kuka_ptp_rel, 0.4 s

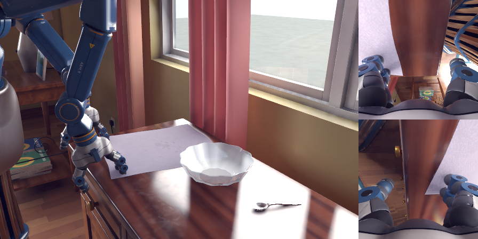R joints 88 48 -3 135 -22 -38 -25, 97 -456 6, 17 -21 -96, 69 -67 27, 86, tips 0 -55 116, 15 54 117, -15 54 117. L joints -45 95 24 74 -64 47 59, 284 -304 20, 3 1 -100, -71 71 -1, 115, tips 0 69 116, 16 -70 117, -15 -67 118. Torso joints 246. Camera -658 -856 483, 91 22 -35, 23 -97 0

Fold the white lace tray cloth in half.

R: PTP_REL {A1 2.87, A2 2.23, A3 -0.92, A4 1.68, A5 -4.18, A6 -6.93, A7 -0.04}
R: GRIP(72.5)
R: SET_thumb({thumb_x 0.0, thumb_y 5.1, thumb_z 0.0})
R: SET_index({index_x -0.1, index_y -4.6, index_z -0.2})
R: SET_middle({middle_x 0.0, middle_y -5.0, middle_z 0.0})
L: PTP_REL {A1 -11.41, A2 -5.86, A3 -14.74, A4 16.94, A5 -19.69, A6 -20.45, A7 33.36}
L: GRIP(100.3)
L: SET_thumb({thumb_x 0.0, thumb_y -4.6, thumb_z 0.5})
L: SET_index({index_x -0.2, index_y 5.0, index_z 0.3})
L: SET_middle({middle_x 0.1, middle_y 5.6, middle_z -0.1})
